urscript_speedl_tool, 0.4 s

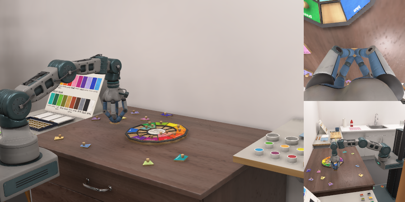R -204 606 2075, 0 100 0, -100 0 5, 7, tips 0 -13 156, 13 0 156, 0 13 156, -13 0 157. Base. Camera 1508, -1 25 97, 100 5 0

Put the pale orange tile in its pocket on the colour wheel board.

speedl(in_tool([0.064, -0.167, -0.033, 0.01, -0.02, 1.63]), a=5)
rq_move(255)
set_thumb([0.000, 0.000, 0.000])
set_index([0.000, 0.000, 0.000])
set_middle([0.000, 0.000, 0.000])
set_ring([0.000, 0.000, 0.000])
set_base([0.000, 0.000, 0.000])
